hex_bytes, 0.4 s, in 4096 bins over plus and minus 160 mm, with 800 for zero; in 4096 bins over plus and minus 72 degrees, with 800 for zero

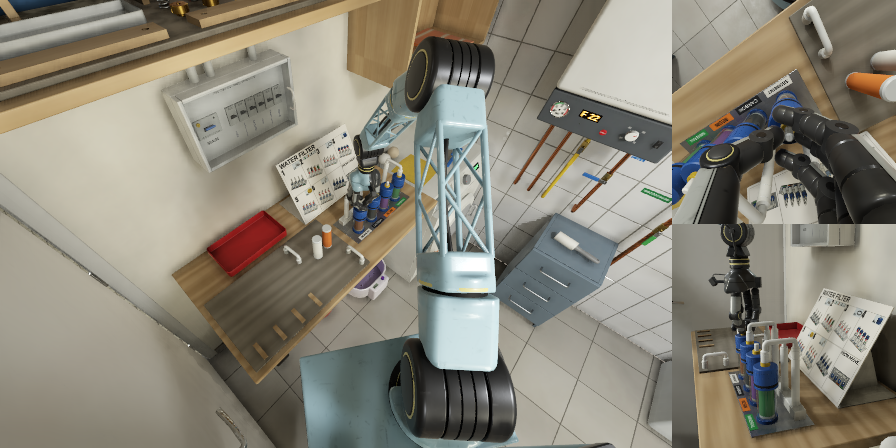R 107 861 795, 0 100 0, -98 0 -20, 11, tips 0 -11 175, 30 -5 173, 0 23 179, -30 0 173. Camera 1045, 0 78 62, 100 0 0

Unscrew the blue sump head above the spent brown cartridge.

824819800801804D0CCE380076D81080092383B80082C7FB8008EC83C
